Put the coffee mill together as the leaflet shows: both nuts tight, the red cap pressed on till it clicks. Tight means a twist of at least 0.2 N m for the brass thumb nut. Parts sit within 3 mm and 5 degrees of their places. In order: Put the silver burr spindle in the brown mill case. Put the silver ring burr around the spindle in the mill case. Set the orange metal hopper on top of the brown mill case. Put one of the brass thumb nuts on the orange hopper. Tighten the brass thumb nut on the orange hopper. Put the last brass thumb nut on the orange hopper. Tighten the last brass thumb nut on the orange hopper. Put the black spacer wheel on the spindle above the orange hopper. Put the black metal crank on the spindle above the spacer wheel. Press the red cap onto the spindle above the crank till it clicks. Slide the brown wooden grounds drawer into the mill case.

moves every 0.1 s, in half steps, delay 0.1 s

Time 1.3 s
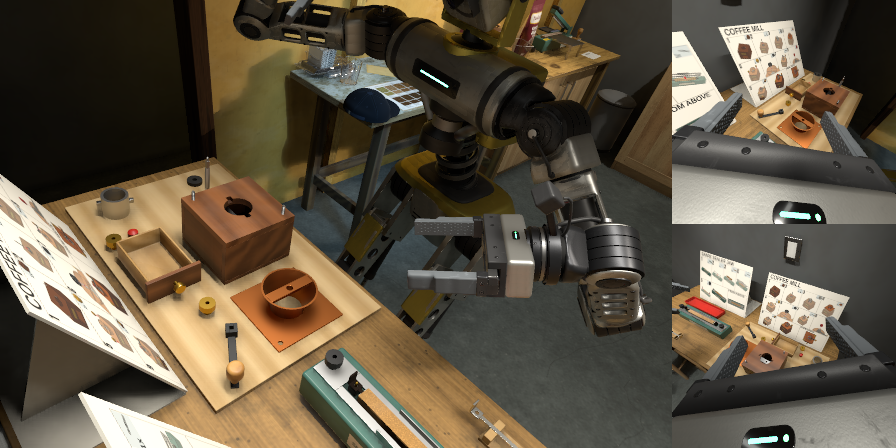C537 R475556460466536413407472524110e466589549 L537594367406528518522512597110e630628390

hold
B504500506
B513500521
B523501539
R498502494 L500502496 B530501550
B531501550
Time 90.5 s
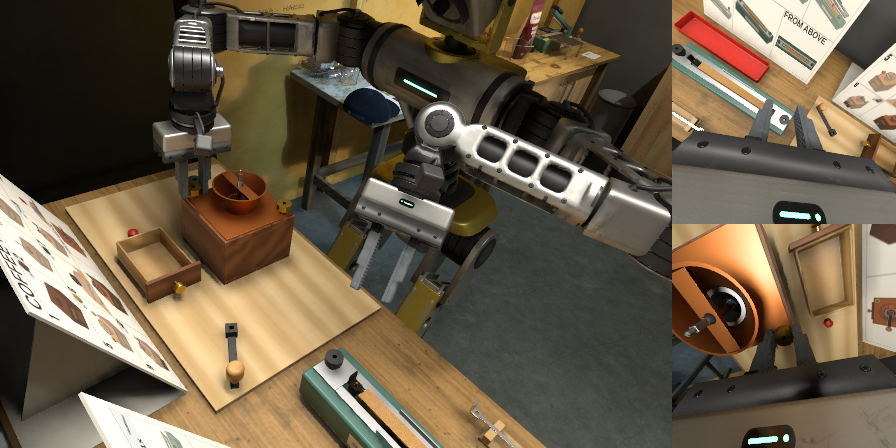C537 R458630429500600500413500450024e447584500 L527607359472574439409500542030e607572361

R499500498498610501500
R499500498498610501500
R499500498498610501500
R499500498498610501500
R499500498500610500500
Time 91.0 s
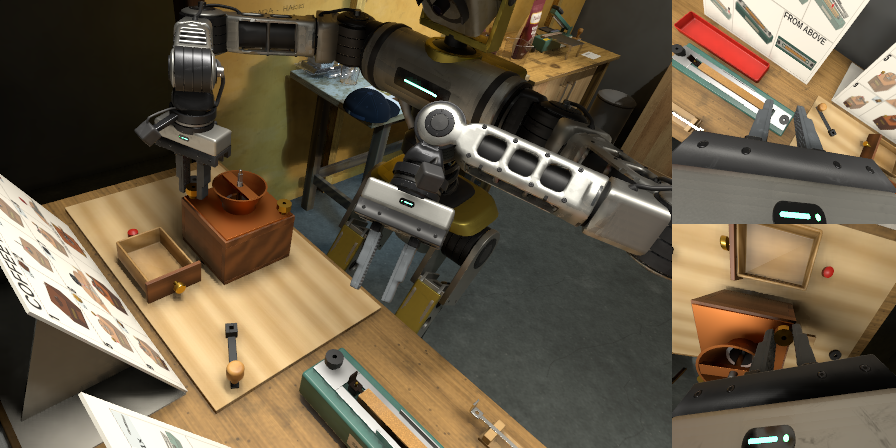C537 R458630429500600500412500547024e447585500 L527607359472574439409500542030e607572361

R499498498499610498500
R499498498498612501500
R499498498498612501500e500496500
R499498498498610501500
R499498498498610501500
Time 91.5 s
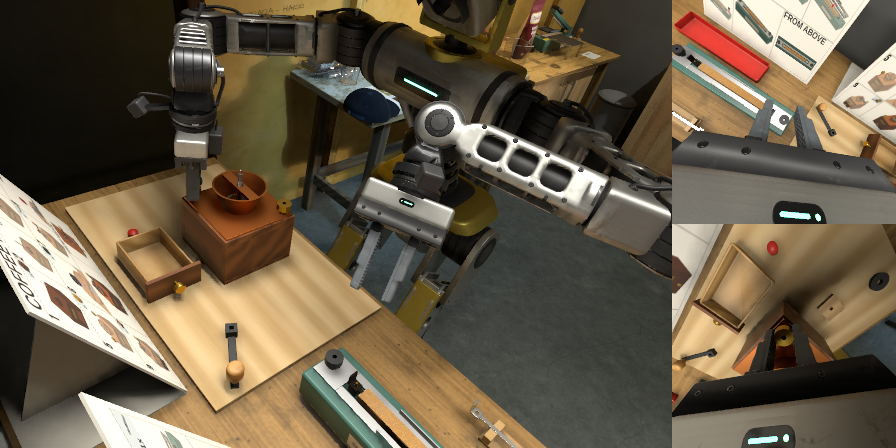C537 R458630429500600500495500600024e447585499 L527607359472574439409500542030e607571361

R499498498498610501500
R499498498498610501500
R500498500498610501500
R500498500498604501500
R500498500498566501500
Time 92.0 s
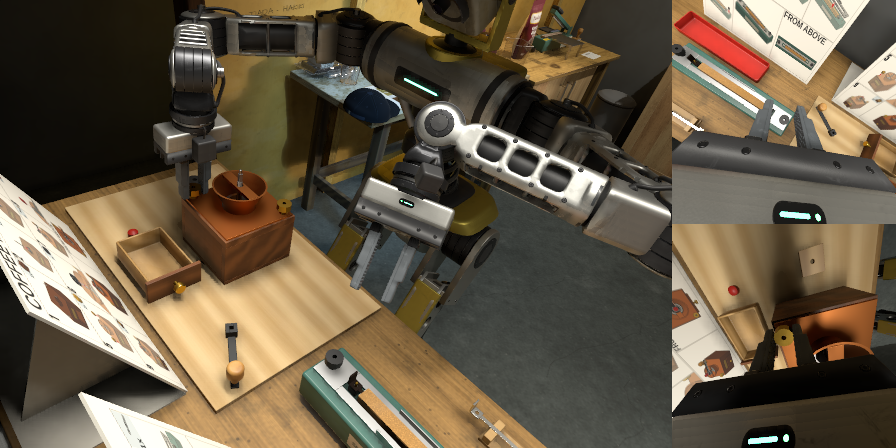C537 R458630429500600500582500557024e447586499 L527607359472574439409500542030e607571361

R500498500500524500500
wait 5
R500496500
hold
hold
R500496500500496500514
R500496500500486500506
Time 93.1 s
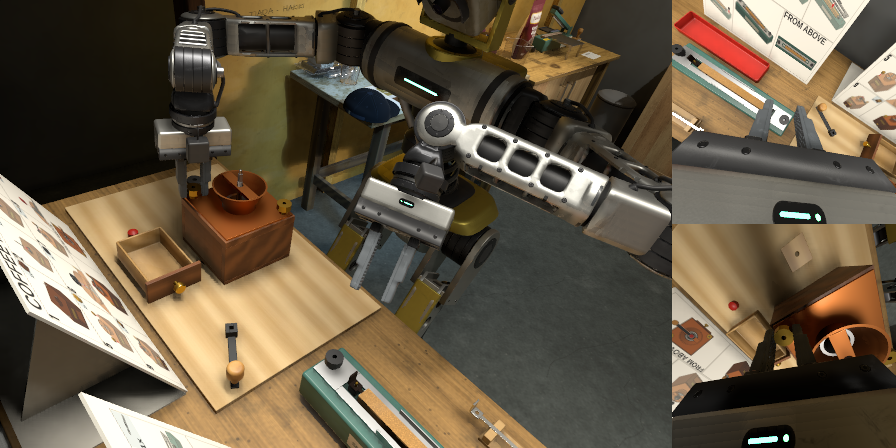C537 R458630429500600500591500540027e447587499 L527607359472574439409500542030e607571361

R503500501500450500500
R503502501500412500500
R501502502500394500500
R498500501500390500500e499492503
R500500500501390502500
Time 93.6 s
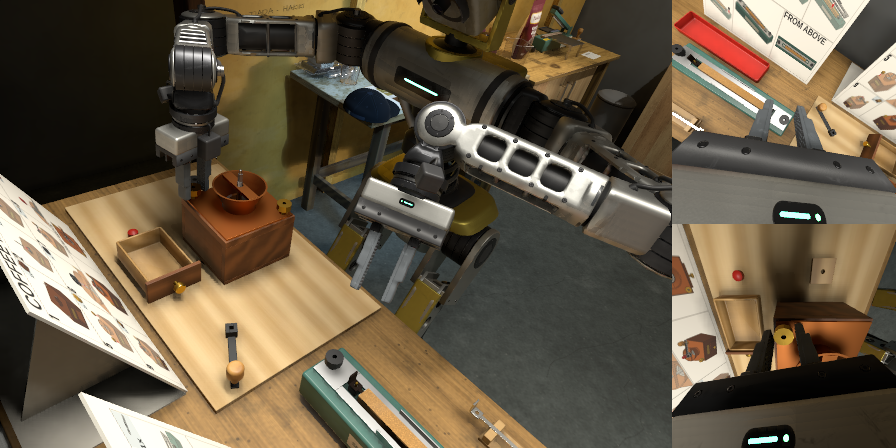C537 R458629429500600500548500588030e447586500 L527607359472574439409500542030e607571361

R500500500501390502500
R500500500500388500500
R500500500500390500500
R500500500500390500500
R500500500501390502500
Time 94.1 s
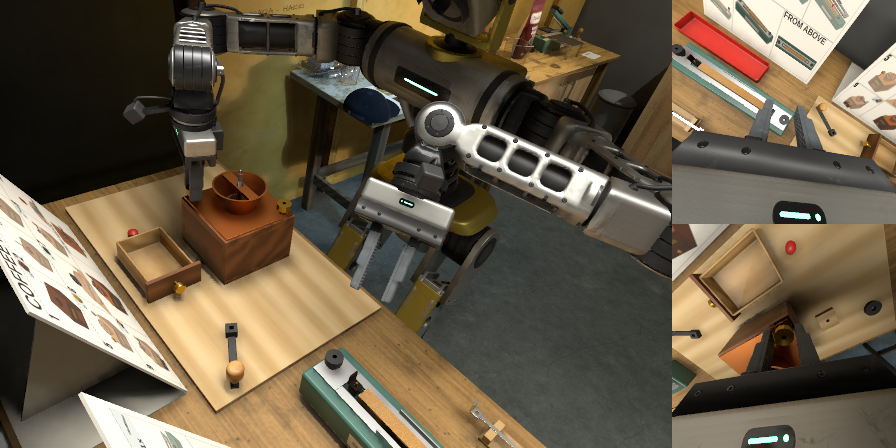C537 R458629429500600499450501587030e447585500 L527607359472574439409500542030e607571361

R500500500501390502500
R500500500500390500500
R500500500502390499500
R500500500500390500500
R500500500500390500500
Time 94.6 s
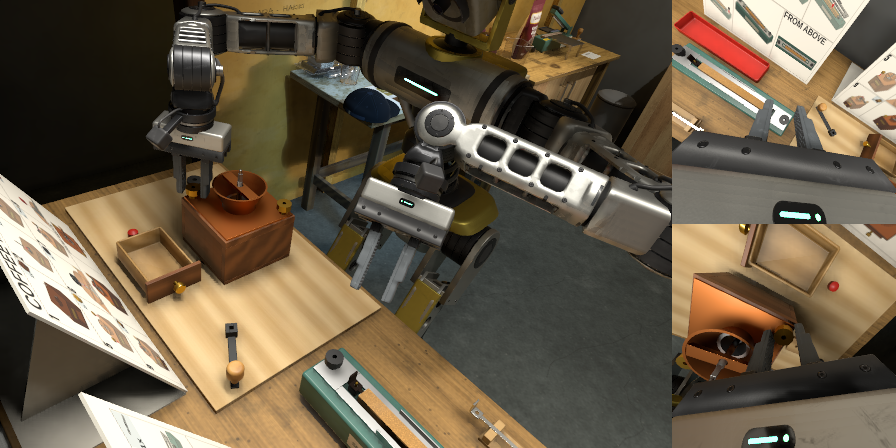C537 R458629429500600500400500502030e447585500 L527607359472574439409500542030e607571361

R501500502501390502500
R500500500501390502500
R500500500500390500500
R500500500500390500500
R500500500500390500500e499490503
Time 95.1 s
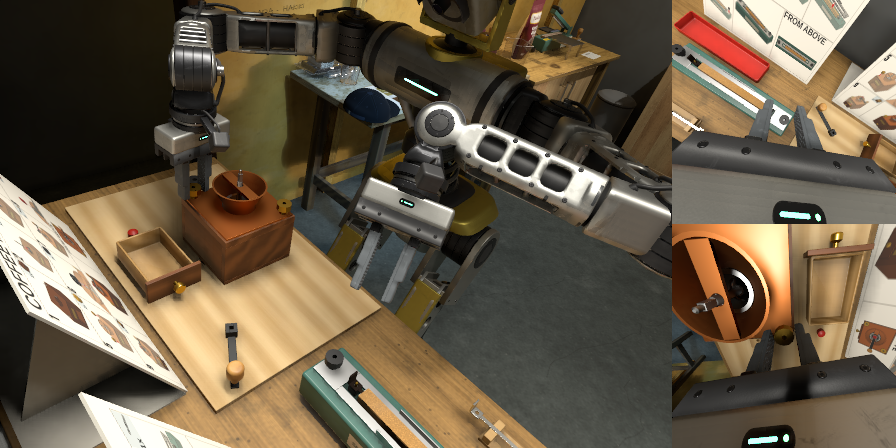C537 R458629429500600500446500416030e447584500 L527607359472574439409500542030e607571361

R500500500500390500500
R500500500501390502500
R500500500501388502500
R500500500503388501500
R500500500502390499500
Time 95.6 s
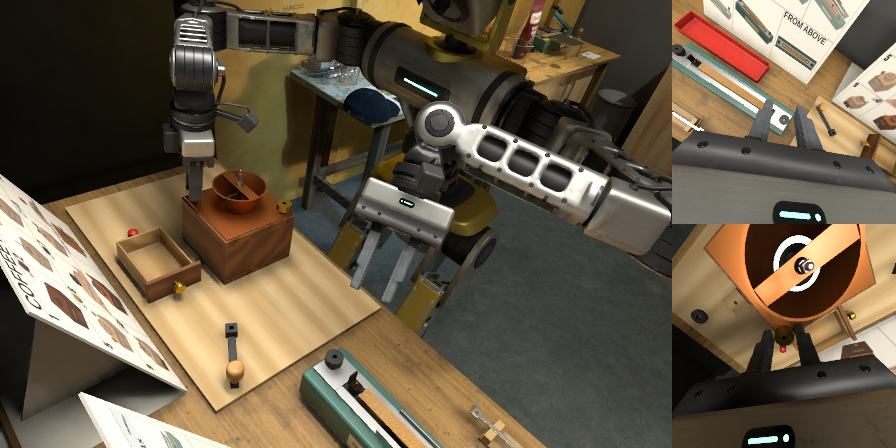C537 R458629429499600500544500410030e447583500 L527607359472574439409500542030e607571361

R500500500500390500500
R500500500500390500500
R500500500501398502500
R500500500500436500500
R500500500500476500500
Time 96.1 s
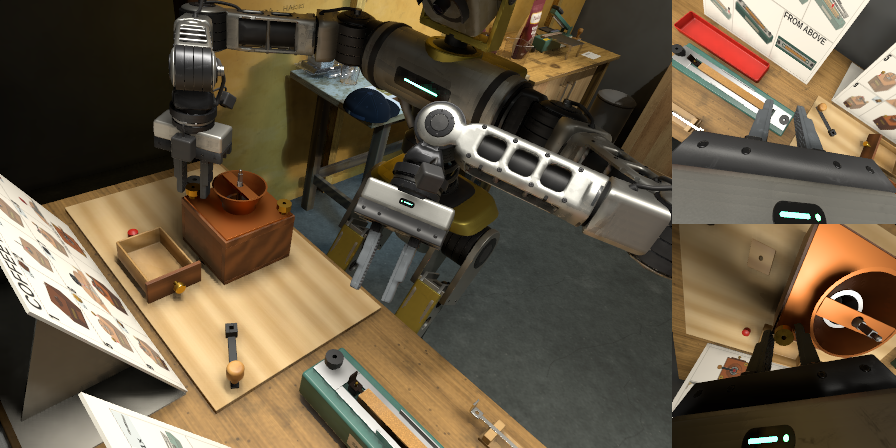C537 R458629429499600500599500485030e447583500 L527607359472574439409500542030e607571361

hold
hold
hold
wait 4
R500502500500504500470
R500502500500514500500
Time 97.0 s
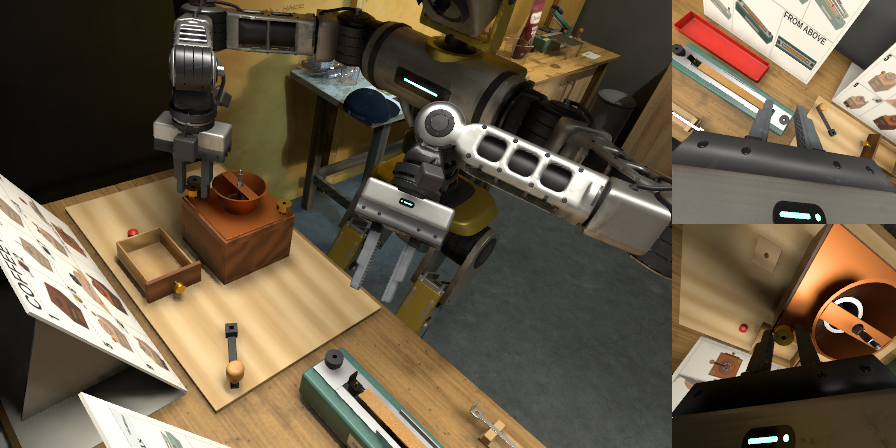C537 R458629429500600500599500488030e447583500 L527607359472574439409500542030e607571361

R500500500500550500500
R500500500500588500500
R500500500500606500500
R500500500499610498500
R500500500499610498500
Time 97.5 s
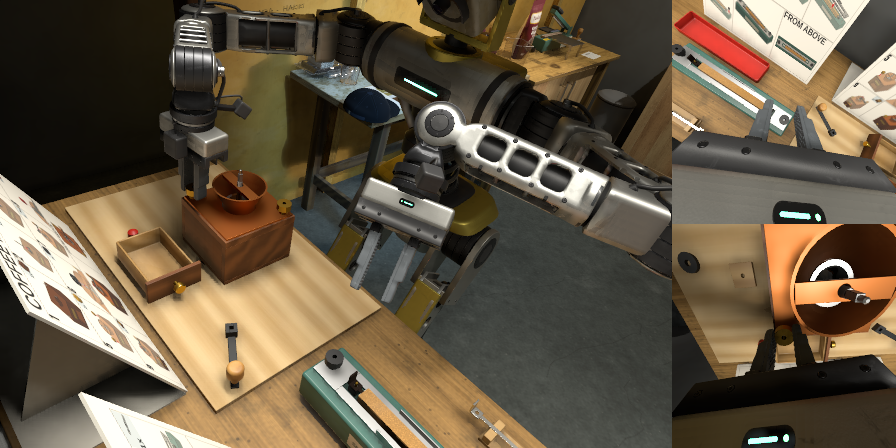C537 R458630429499600500572500430023e447584500 L527607359472574439409500542030e607571361

R500500500499610498500e500498500
R500500500497610499500
R500500500497612499500
R500500500497612499500
R500500500500610500500
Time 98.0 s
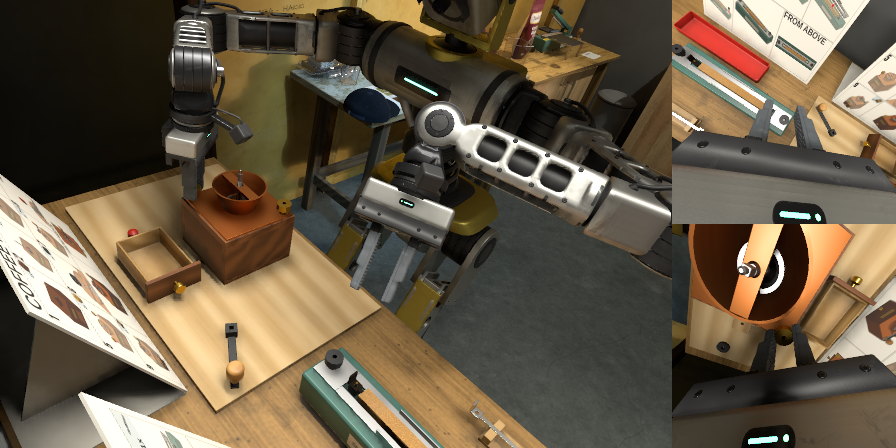C537 R458630429500600500477500403023e447584500 L527607359472574439409500542030e607571361

R500500500500610500500
R500500500498610501500e499496503
R500500500498610501500
R500500500498610501500
R500500500498610501500
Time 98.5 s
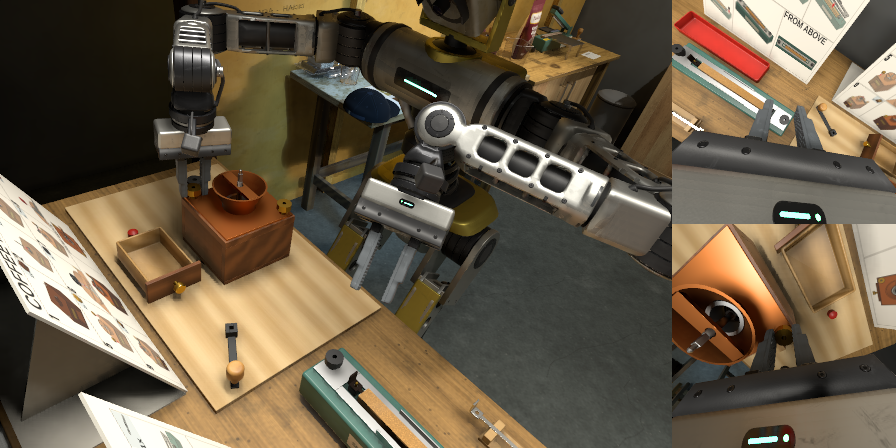C537 R458630429500600500405500468023e447584500 L527607359472574439409500542030e607572361

R500500500498610501500
R500500500498610501500
R500500500498610501500
R500500500498610501500
R500500500498610501500
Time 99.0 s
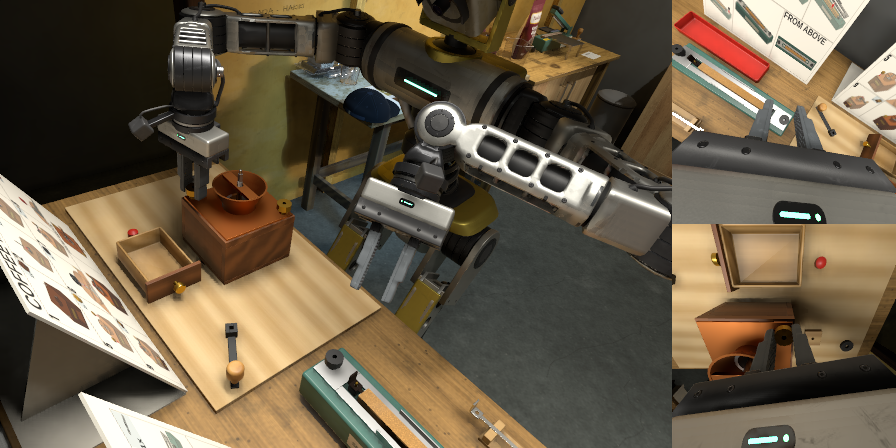C537 R458630429500600500423500564023e447585500 L527607359472574439409500542030e607571361

R500500500499610498500
R500500500499610498500e500498500
R500500500498610501500
R500500500498610501500
R500500500497612499500
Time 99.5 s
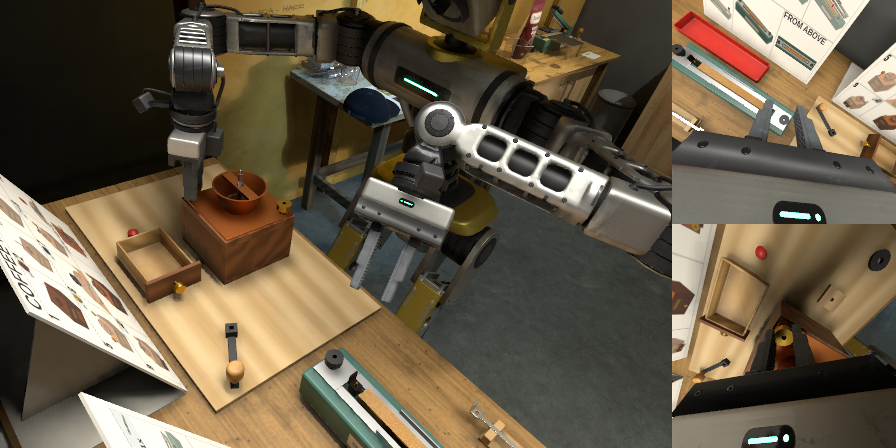C537 R458630429499600500514500599023e447585500 L527607359472574439409500542030e607571361

R502500499497612499500
R502500499498610501500
R500500500498602501500
R500500500498564501500
R500498500500524500500
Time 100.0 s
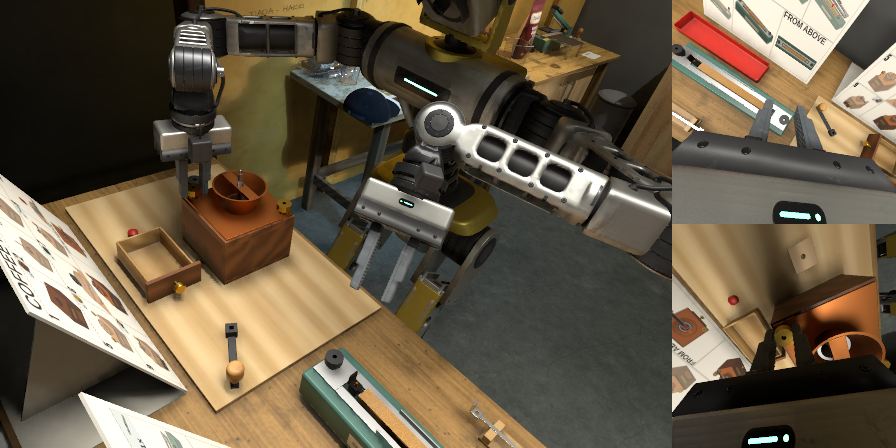C537 R458630429500600500590500544023e447586499 L527607359472574439409500542030e607571361

hold
hold
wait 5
R500498500498496501514
R500498500498486501507
R500498500500450500500
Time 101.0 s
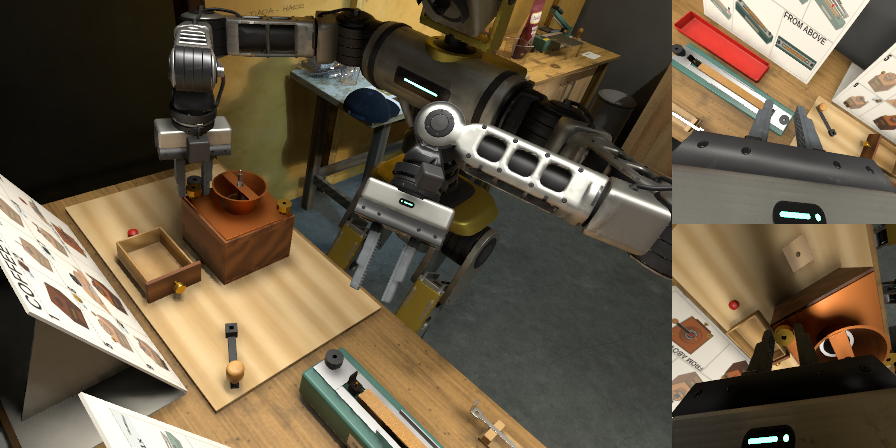C537 R458630429499600500591501542037e447587499 L527607359472574439409500542030e607571361

R502500499502412499500
R500500500500392500500
R500500500500390500500e499492503
R500500500501390502500
R500500500501390502500
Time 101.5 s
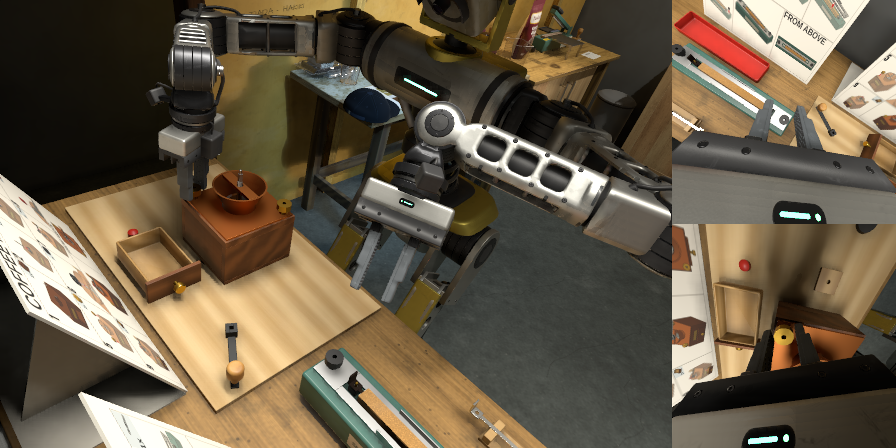C537 R458629429500600500528500596030e447586500 L527607359472574439409500542030e607571361

R500500500500390500500
R500500500500390500500
R500500500500390500500
R500500500501390502500
R500500500501390502500
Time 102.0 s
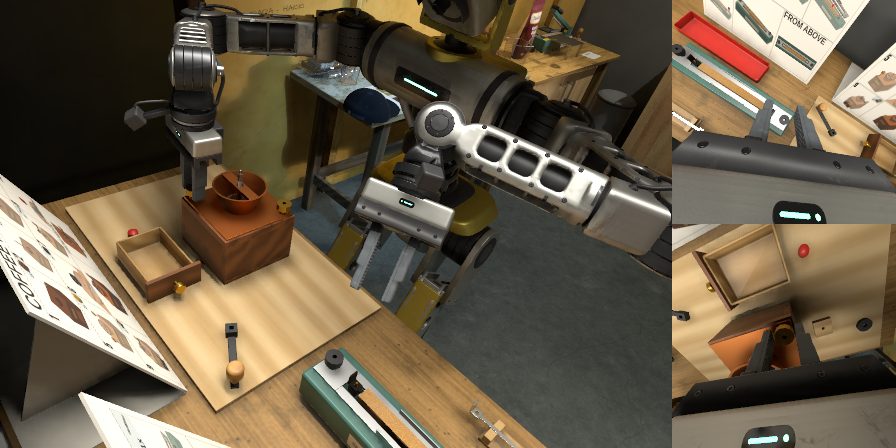C537 R458629429500600500433500574030e447585500 L527607359472574439409500542030e607571361

R500500500500390500500
R500500500502390499500
R500500500500390500500
R500500500500390500500
R501500502500390500500
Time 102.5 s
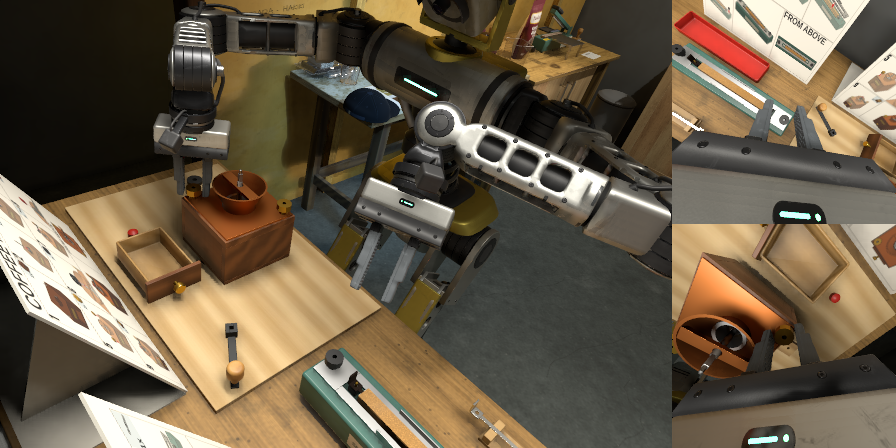C537 R458629429500600500402500481030e447585500 L527607359472574439409500542030e607571361

R500500500501390502500
R500500500501390502500
R500500500500388500500e499490503
R500500500502388499500
R500500500500390500500
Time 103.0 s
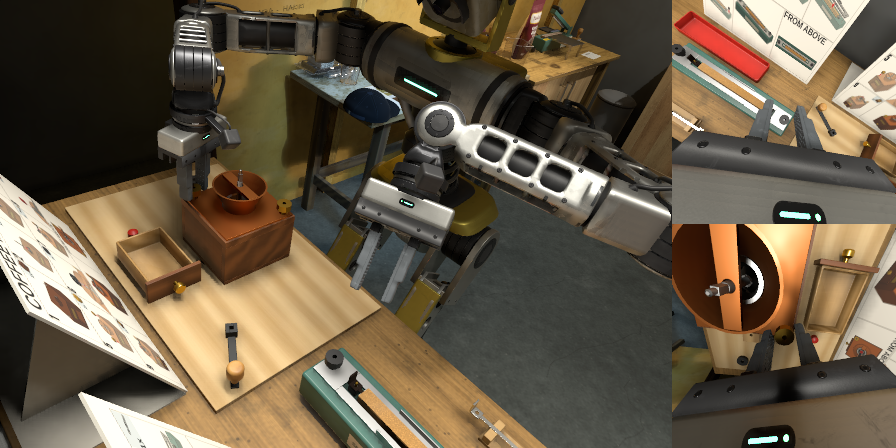C537 R458629429500600500465500406030e447584500 L527607359472574439409500542030e607571361

R502500499500390500500
R500500500500390500500
R500500500501390502500
R500500500501390502500
R500500500500390500500
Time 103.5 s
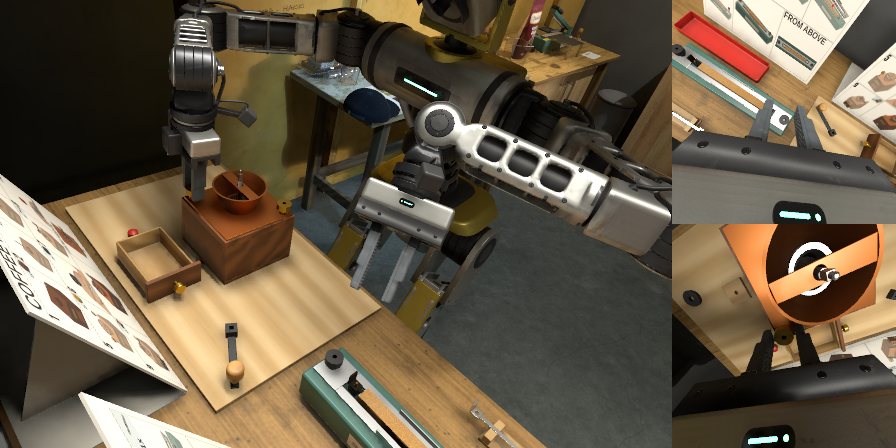C537 R458629429500600500562500421030e447583500 L527607359472574439409500542030e607571361

R500500500502390499500
R500500500503398501500
R500500500501436502500
R500500500500476500500
hold
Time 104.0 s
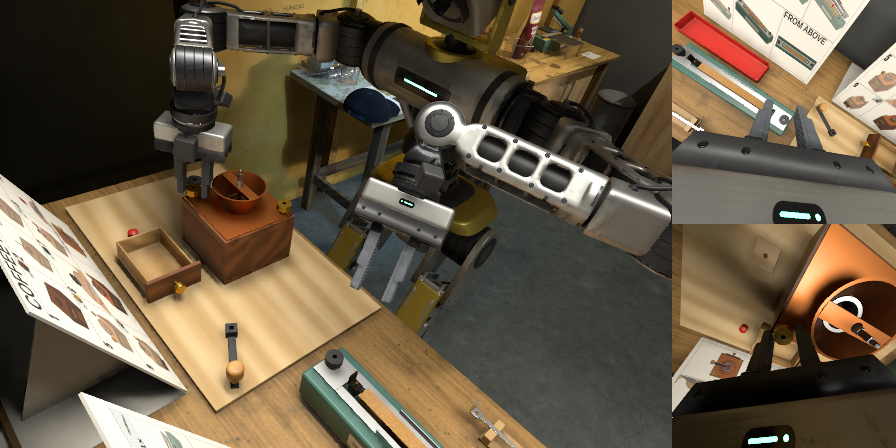C537 R458629429499600500599501489030e447583500 L527607359472574439409500542030e607571361

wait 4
R500502500
hold
hold
hold
R500500500500504500470
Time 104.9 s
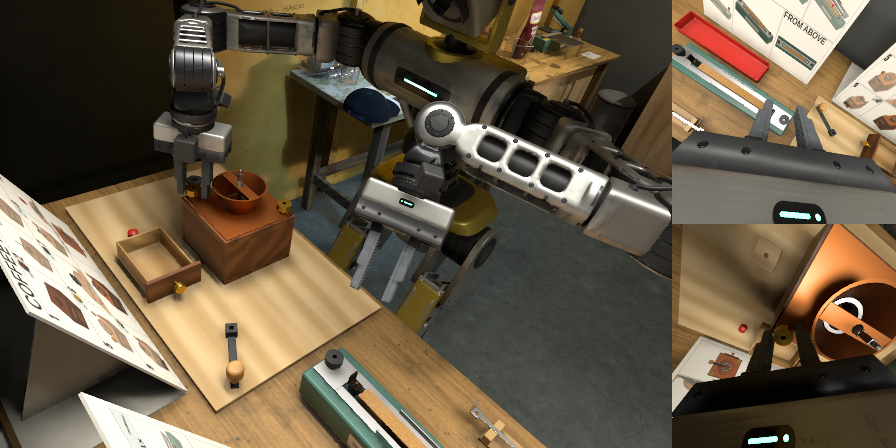C537 R458630429500600500599500489030e447583500 L527607359472574439409500542030e607571361

R500500500500514500500
R500500500500550500500
R500500500500588500500
R500500500498606501500
R500500500498610501500
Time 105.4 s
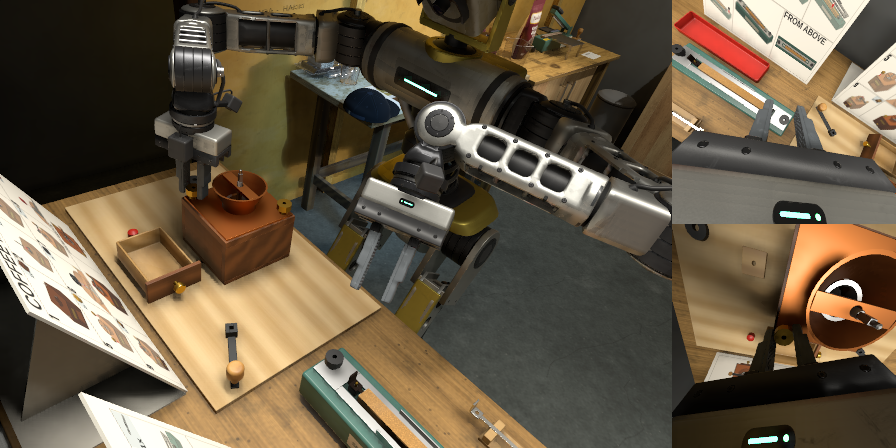C537 R458630429500600500589500455024e447584500 L527607359472574439409500542030e607571361

R500500500499610498500e499492503
R500500500499610498500
R500500500500610500500
R500500500498610501500
R500500500498612501500
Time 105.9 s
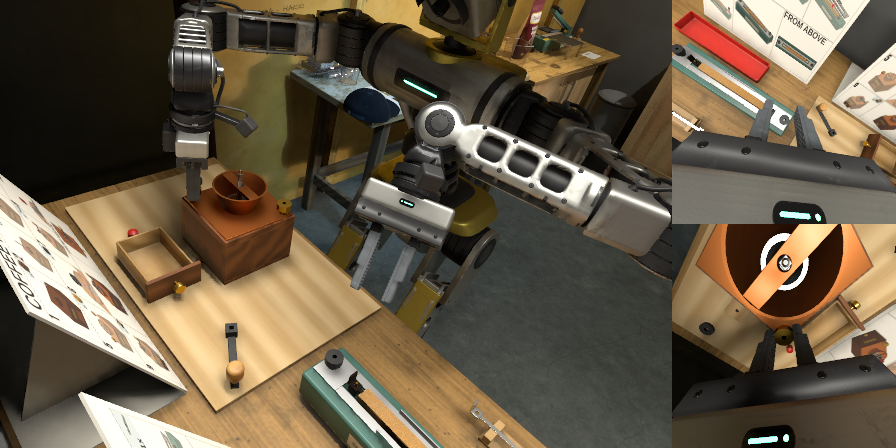C537 R458630429500600500509500400024e447583500 L527607359472574439409500542030e607572361

R500500500500612500500
R500500500499610498500
R500498500497610499500
R500498500498610501500
R500498500500610500500
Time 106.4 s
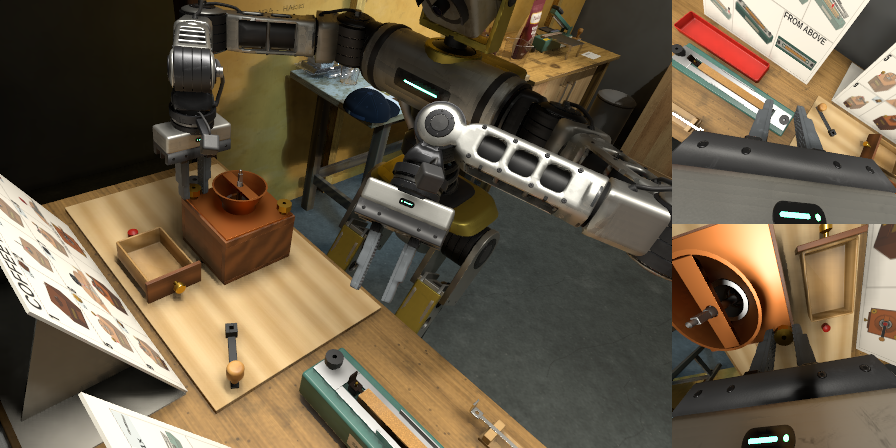C537 R458630429500600500419500441024e447584500 L527607359472574439409500542030e607572361

R500498500500610500500
R500498500500610500500
R500498500500610500500
R500498500498610501500
R500498500498610501500
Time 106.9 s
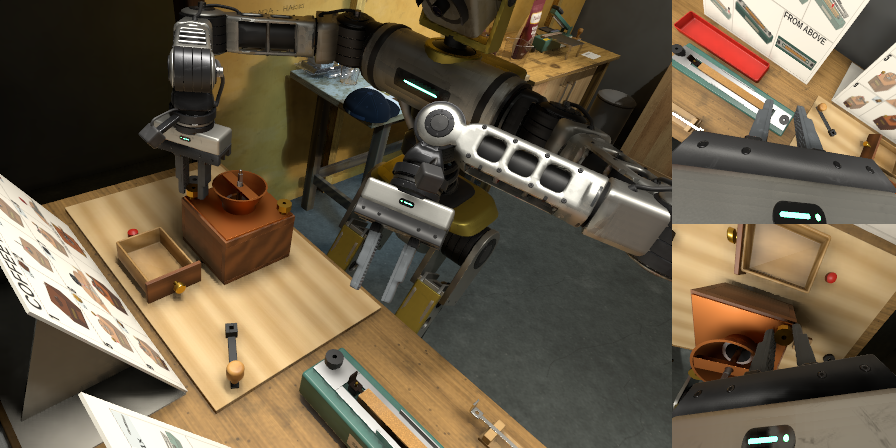C537 R458630429500600500407500538024e447585500 L527607359472574439409500542030e607572361

R500498500500610500500
R500498500499610498500
R500498500499612498500
R500498500500612500500
R500498500500610500500e500496500
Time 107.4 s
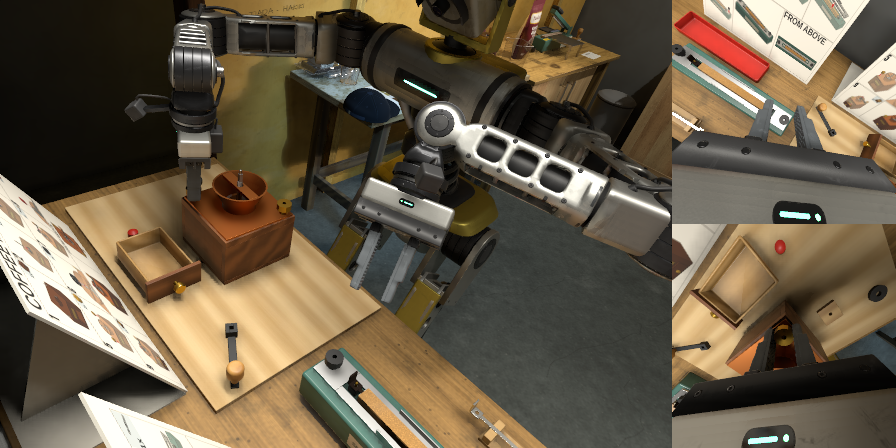C537 R458630429500600500484500599024e447586500 L527607359472574439409500542030e607572361

R500498500500610500500
R500498500500610500500
R500498500498610501500
R500498500498602501500
R500498500500566500500
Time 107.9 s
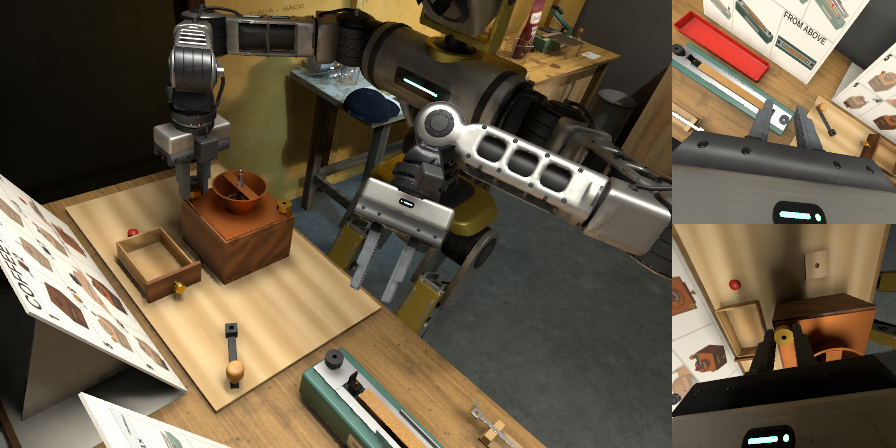C537 R458630429500600500576500565024e447586499 L527607359472574439409500542030e607571361

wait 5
R500496500
hold
hold
R500496500498496501515
R500496500498486501506
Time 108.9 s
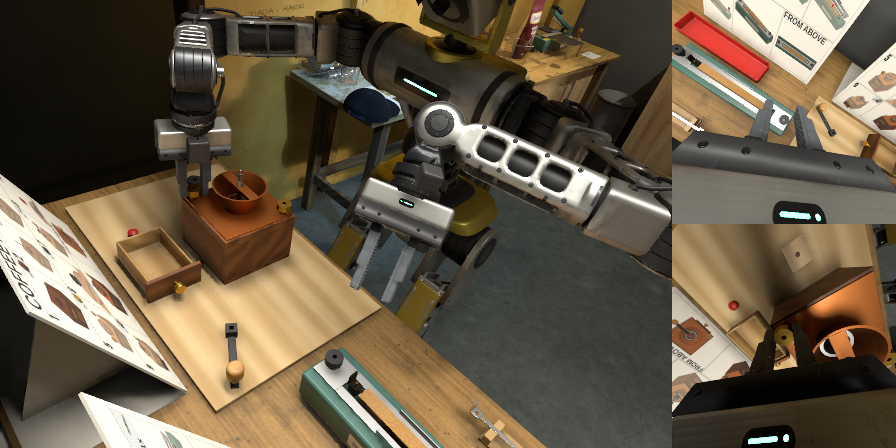C537 R458630429500600500591500541024e447587499 L527607359472574439409500542030e607571361

R500498500500450500500
R503500501502414499500
R502502499502396499500
R500502500500392500500
R500500500500392500500
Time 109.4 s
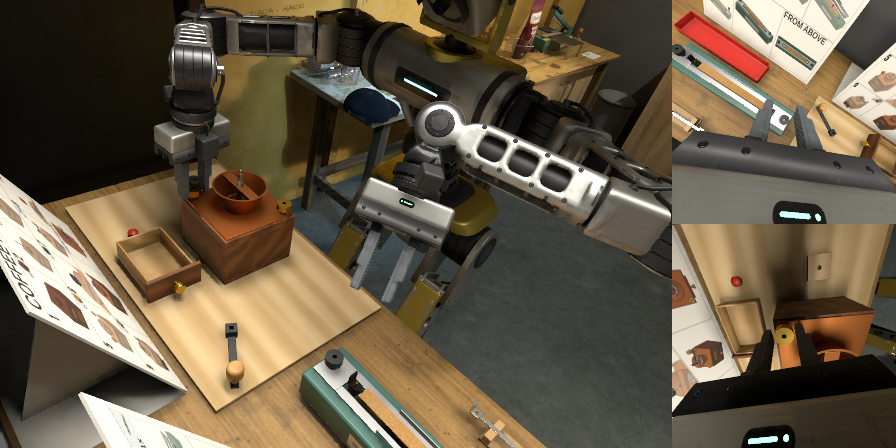C537 R458629429500600500557500582030e447586499 L527607359472574439409500542030e607571361

R500500500501392502500
R500500500501392502500
R500500500500392500500e499492503
R500500500500392500500
R501500502500392500500
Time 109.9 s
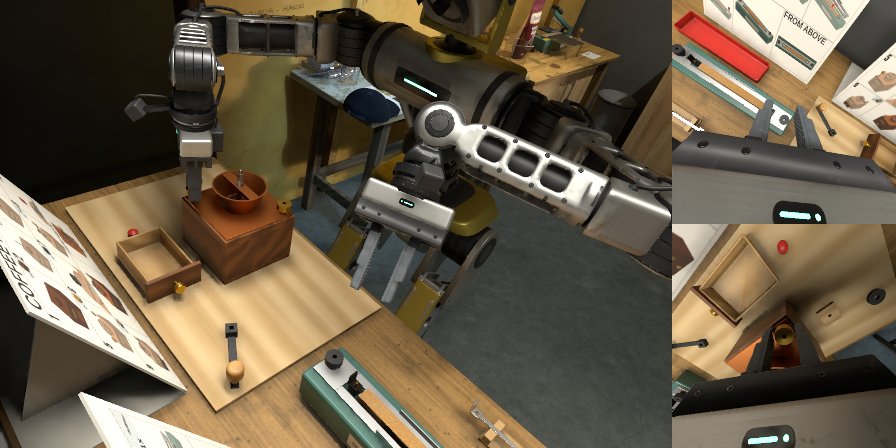C537 R458629429500600500461500592030e447585500 L527607359472574439409500542030e607571361

R500500500500392500500
R500500500501392502500
R500500500501392502500
R500500500500392500500
R500500500502394499500
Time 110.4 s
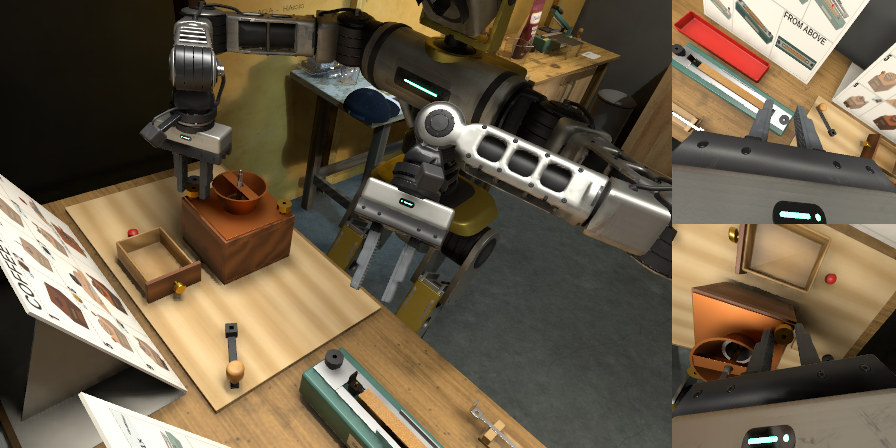C537 R458629429500600500401500517030e447585500 L527607359472574439409500542030e607571361

R500500500500394500500
R500500500500392500500
R500500500500392500500
R500500500501392502500
R500500500501392502500
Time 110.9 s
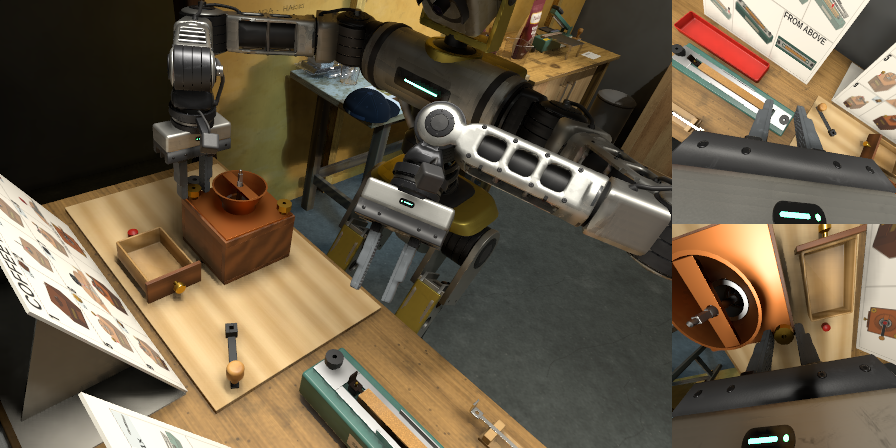C537 R458629429500600500432500426030e447585500 L527607359472574439409500542030e607571361

R500500500500392500500
R500500500500392500500e499492503
R500500500500392500500
R500498500501392502500
R500500500503392501500
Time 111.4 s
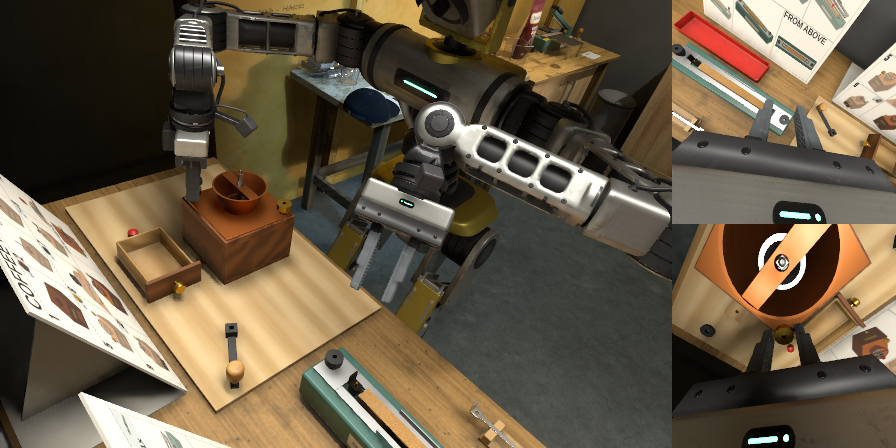C537 R458629429500600499526500403030e447583500 L527607359472574439409500542030e607572361

R500500500502400499500
R500500500500438500500
R500500500500478500500
R500500500500496500500
hold
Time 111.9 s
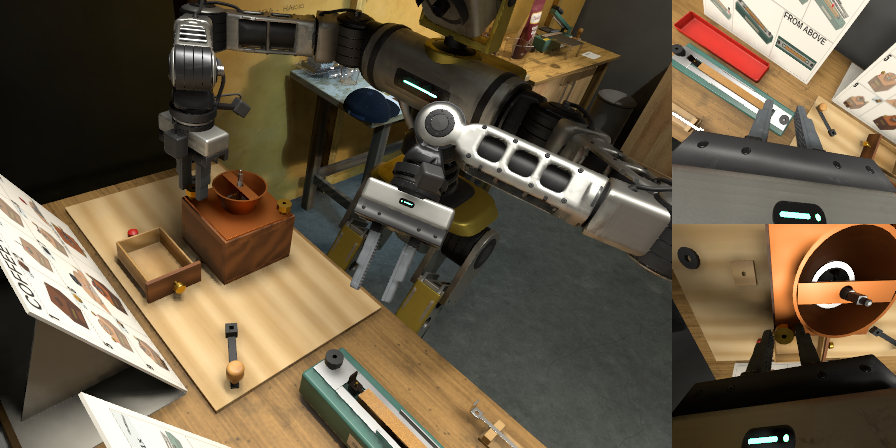C537 R458629429500600500581500441030e447583500 L527607359472574439409500542030e607572361

hold
hold
hold
R500502500
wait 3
R500500500500504500470
R500500500500514500500
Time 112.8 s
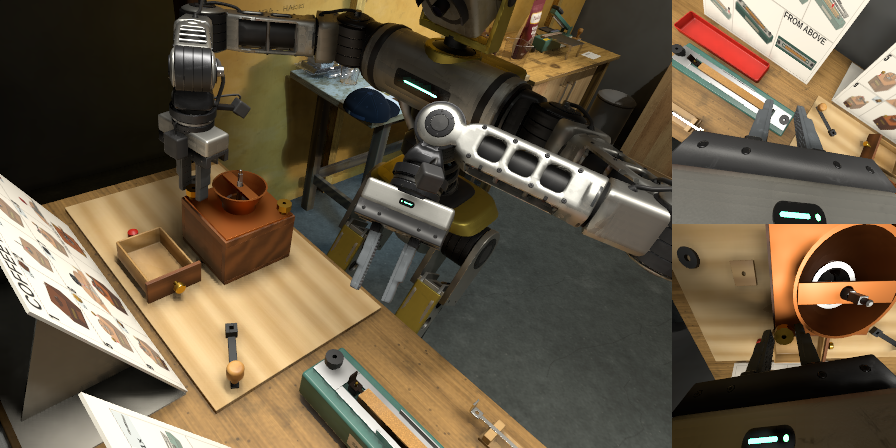C537 R458630429500600500581500441030e447584500 L527607359472574439409500542030e607572361

R500500500500550500500
R500500500500588500500
R500500500500606500500
R500500500500610500500
R500500500499610498500
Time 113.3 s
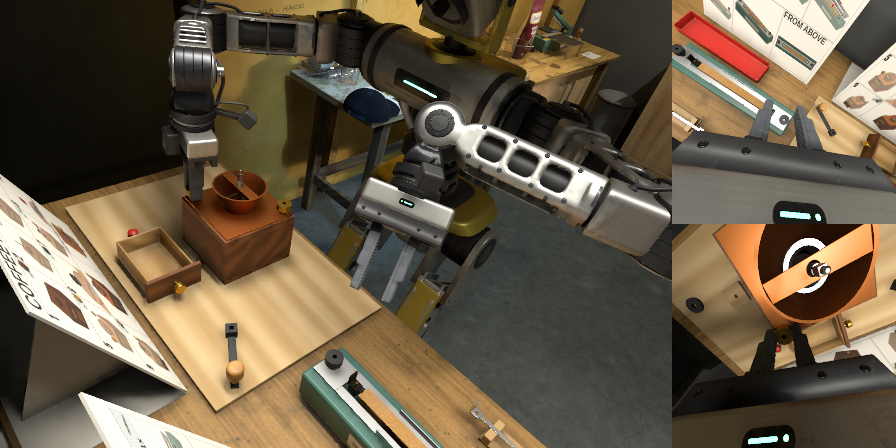C537 R458630429500600500537500407023e447584500 L527607359472574439409500542030e607572361

R500500500497608499500
R500500500498608501500e500496500
R500500500500610500500
R500500500498610501500
R500500500498610501500
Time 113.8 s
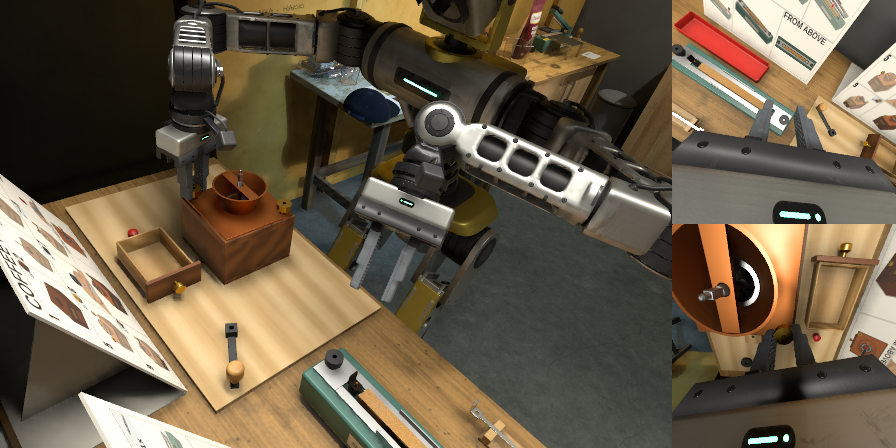C537 R458630429500600500441500419023e447584500 L527607359472574439409500542030e607571361

R500500500500610500500
R500500500500610500500
R500500500498610501500
R500500500498610501500
R500500500500608500500e500498500
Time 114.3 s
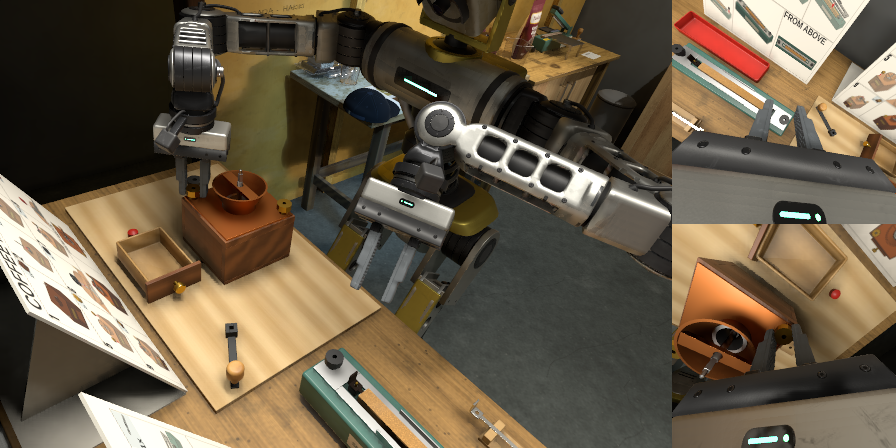C537 R458630429500600500400500508023e447585500 L527607359472574439409500542030e607571361

R500500500500608500500
R500500500497610499500
R500500500497610499500
R500500500500610500500
R500500500500602500500
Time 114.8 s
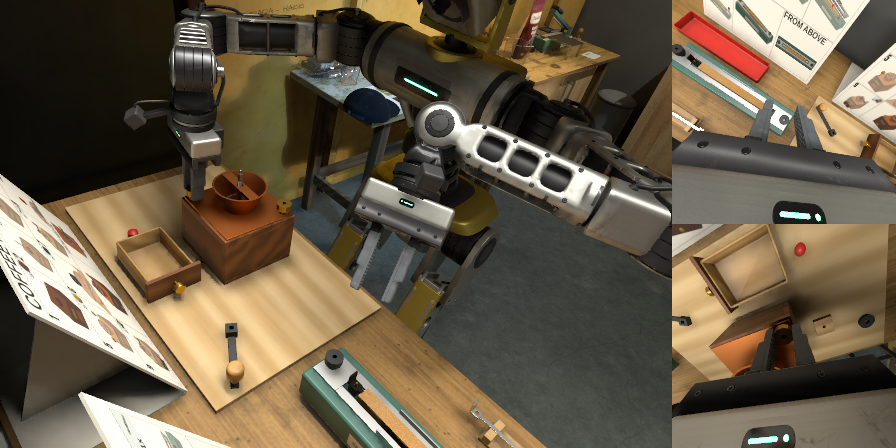C537 R458630429500600500454500589023e447585500 L527607359472574439409500542030e607571361

R500500500500566500500
hold
hold
hold
R500500500500524500500
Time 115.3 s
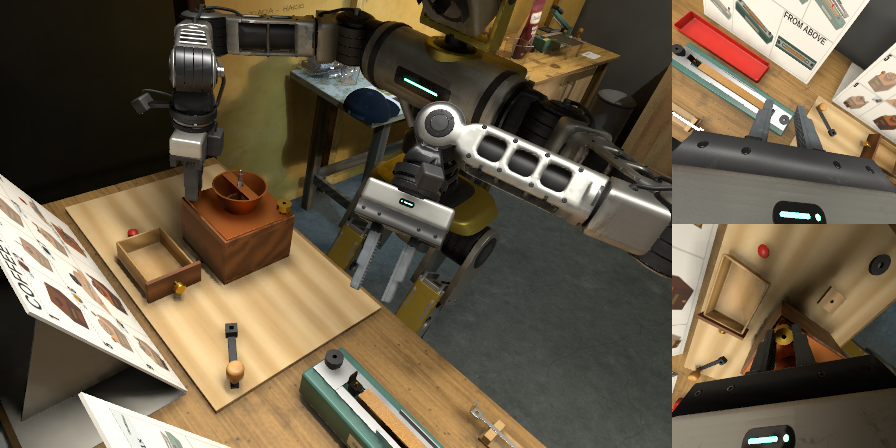C537 R458630429500600500500500600023e447586499 L527607359472574439409500542030e607571361

R500500500499542498500
R500500500500532500500
hold
hold
R500500500498504501514
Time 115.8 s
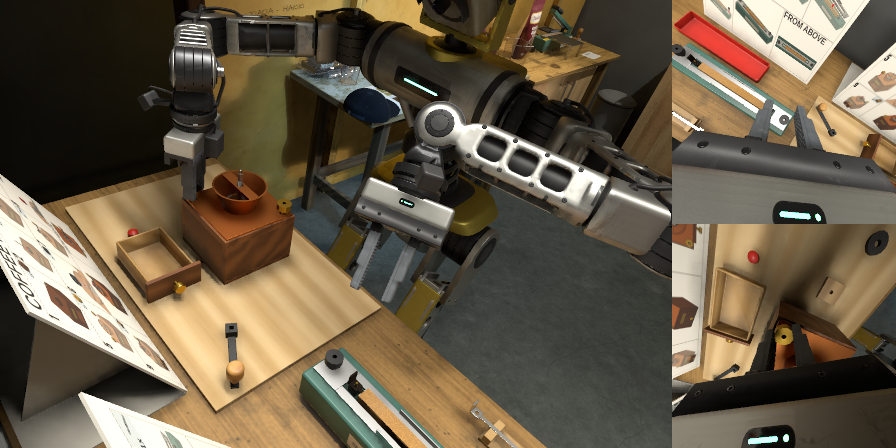C537 R458630429500600500518500598023e447586499 L527607359472574439409500542030e607571361

R500500500498504501507
R500500500500502500500
hold
R500498500
R500486500
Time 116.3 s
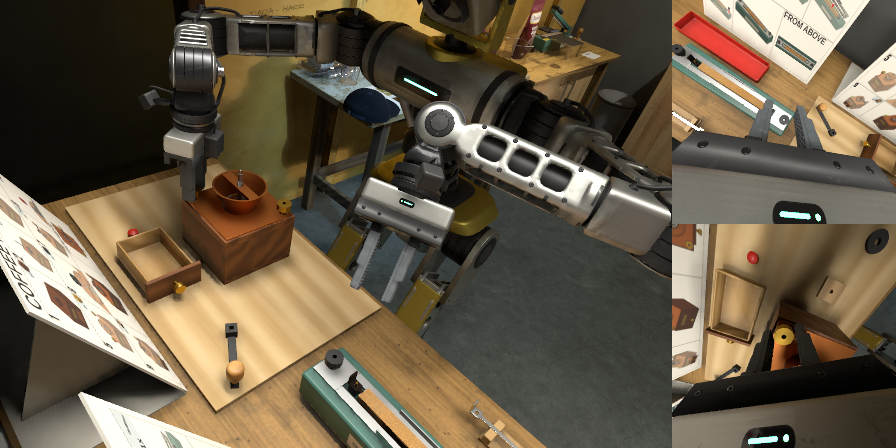C537 R458630429500600500520500598030e447586499 L527607359472574439409500542030e607571361

R500472500
R500456500
R501446502500498500500e498466496
R498458510501488502500e498460512
R493478525500474506500e497470523
